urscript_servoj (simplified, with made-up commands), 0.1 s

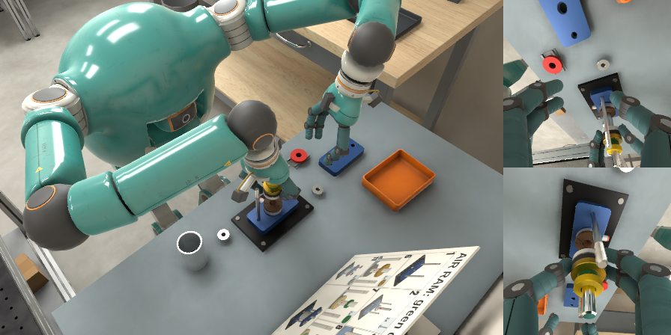R joints 130 51 -69 95 112 -89 -119, 483 3 103, -6 23 -97, -97 -26 0, 30, tips 0 -24 145, 12 23 146, -12 23 146. L joints 128 73 -71 100 -59 93 36, 483 140 122, -11 -25 -96, 91 -42 0, 56, tips 0 37 145, 12 -36 147, -12 -36 146. Torso joints 330. Base. Camera 807 -303 749, -48 38 -79, 66 75 -4
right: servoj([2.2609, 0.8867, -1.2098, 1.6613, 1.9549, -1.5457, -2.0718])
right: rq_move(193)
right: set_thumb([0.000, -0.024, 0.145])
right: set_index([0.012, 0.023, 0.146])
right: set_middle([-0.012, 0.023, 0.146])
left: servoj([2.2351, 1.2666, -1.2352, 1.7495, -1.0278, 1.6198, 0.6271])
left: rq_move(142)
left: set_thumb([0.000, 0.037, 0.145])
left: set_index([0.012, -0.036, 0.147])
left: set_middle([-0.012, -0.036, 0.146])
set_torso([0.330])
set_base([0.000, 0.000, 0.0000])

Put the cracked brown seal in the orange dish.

right: servoj([2.3235, 0.8837, -1.2077, 1.6120, 2.0050, -1.5879, -2.0850])
right: rq_move(224)
right: set_thumb([0.000, -0.018, 0.143])
right: set_index([0.012, 0.018, 0.145])
right: set_middle([-0.012, 0.018, 0.145])
left: servoj([2.2365, 1.2667, -1.2347, 1.7497, -1.0272, 1.6207, 0.6281])
left: rq_move(140)
left: set_thumb([0.000, 0.038, 0.145])
left: set_index([0.012, -0.037, 0.147])
left: set_middle([-0.012, -0.037, 0.146])
set_base([0.000, 0.000, -0.0005])
